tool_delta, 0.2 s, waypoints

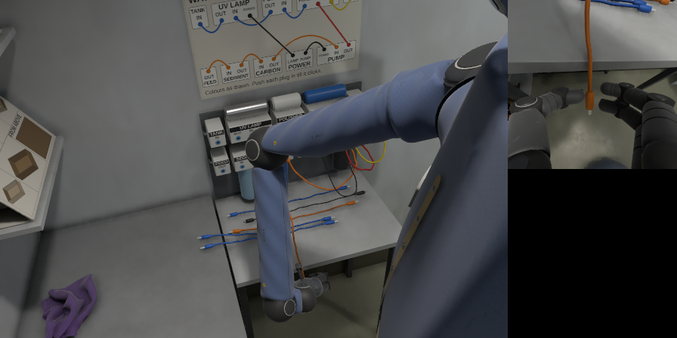R 71 1206 910, 10 67 73, 99 -16 1, 22, tips 0 -23 159, 15 22 160, -15 21 160. Base. Camera 1883, -6 61 79, 100 9 0

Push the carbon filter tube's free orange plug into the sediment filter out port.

R500500503500500499501t500500500i500501500m500500500 B500500500
